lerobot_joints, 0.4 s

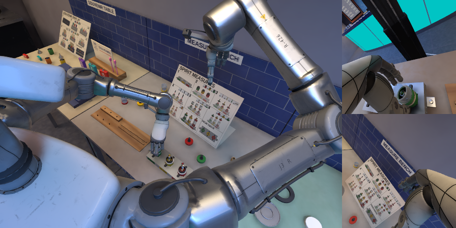R joints 77 63 -36 105 -109 99 -129, 600 -207 500, 0 0 -100, 100 0 0, 104, tips 9 -10 133, 25 112 135, 7 113 135, -11 113 131. L joints 72 22 -83 84 113 -81 -99, 503 -22 86, 0 1 -100, 98 19 0, 52, tips 13 -17 134, 26 -85 136, 6 -85 135, -11 -43 71. Torso joints 871. Base. Camera -2 -281 892, 65 24 -72, 36 -93 1
{"right_j1.pos": 76.6, "right_j2.pos": 63.4, "right_j3.pos": -35.9, "right_j4.pos": 105.4, "right_j5.pos": -109.4, "right_j6.pos": 99.2, "right_j7.pos": -129.2, "right_grip.pos": 100, "right_thumb_x.pos": 8.8, "right_thumb_y.pos": -9.9, "right_thumb_z.pos": 133.1, "right_index_x.pos": 24.9, "right_index_y.pos": 112.3, "right_index_z.pos": 134.9, "right_middle_x.pos": 6.5, "right_middle_y.pos": 112.7, "right_middle_z.pos": 135.3, "right_ring_x.pos": -11.4, "right_ring_y.pos": 113.1, "right_ring_z.pos": 131.3, "left_j1.pos": 72.3, "left_j2.pos": 21.6, "left_j3.pos": -82.9, "left_j4.pos": 83.8, "left_j5.pos": 112.6, "left_j6.pos": -80.7, "left_j7.pos": -99.1, "left_grip.pos": 50, "left_thumb_x.pos": 12.9, "left_thumb_y.pos": -16.5, "left_thumb_z.pos": 134.5, "left_index_x.pos": 25.8, "left_index_y.pos": -84.6, "left_index_z.pos": 135.5, "left_middle_x.pos": 6.4, "left_middle_y.pos": -85.2, "left_middle_z.pos": 135.3, "left_ring_x.pos": -10.9, "left_ring_y.pos": -43.4, "left_ring_z.pos": 71.3, "t1.pos": 870.7, "forward.pos": 0.0, "left.pos": 0.0, "turn_left.pos": 0.0}

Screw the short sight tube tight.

{"right_j1.pos": 76.6, "right_j2.pos": 63.5, "right_j3.pos": -35.9, "right_j4.pos": 105.3, "right_j5.pos": -109.3, "right_j6.pos": 99.1, "right_j7.pos": -129.3, "right_grip.pos": 100, "right_thumb_x.pos": 8.8, "right_thumb_y.pos": -9.9, "right_thumb_z.pos": 133.1, "right_index_x.pos": 24.9, "right_index_y.pos": 112.2, "right_index_z.pos": 134.9, "right_middle_x.pos": 6.5, "right_middle_y.pos": 112.7, "right_middle_z.pos": 135.4, "right_ring_x.pos": -11.4, "right_ring_y.pos": 113.0, "right_ring_z.pos": 131.4, "left_j1.pos": 68.7, "left_j2.pos": 35.1, "left_j3.pos": -85.7, "left_j4.pos": 101.8, "left_j5.pos": 100.7, "left_j6.pos": -47.4, "left_j7.pos": -51.3, "left_grip.pos": 50, "left_thumb_x.pos": 13.0, "left_thumb_y.pos": -16.2, "left_thumb_z.pos": 133.6, "left_index_x.pos": 25.8, "left_index_y.pos": -84.7, "left_index_z.pos": 135.5, "left_middle_x.pos": 6.4, "left_middle_y.pos": -85.3, "left_middle_z.pos": 135.3, "left_ring_x.pos": -10.9, "left_ring_y.pos": -43.3, "left_ring_z.pos": 70.7, "t1.pos": 870.2, "forward.pos": 0.2, "left.pos": 0.1, "turn_left.pos": 0.0}
